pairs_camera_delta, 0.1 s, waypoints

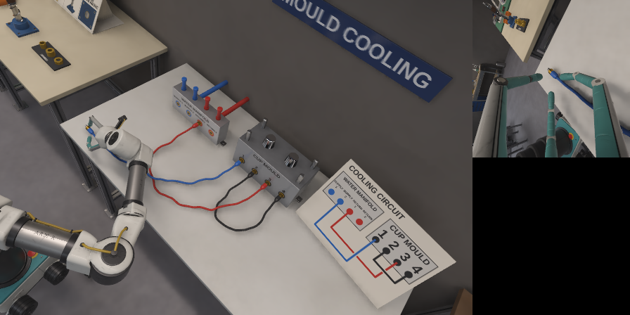R -547 -100 1154, -66 -20 73, 27 84 47, 44, tips 0 -28 199, 24 14 199, -25 14 199. Base. Camera 1030, 18 -56 -81

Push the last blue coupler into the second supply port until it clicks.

position x=-4 y=+2 z=+8 rotation rx=-0.1 ry=+0.1 rz=+0.0 grip=-1 thumb thumb_x=+0 thumb_y=+0 thumb_z=+0 index index_x=+0 index_y=+0 index_z=+0 middle middle_x=+0 middle_y=+0 middle_z=+0 | base forward=+0 left=-1 turn_left=+0.0
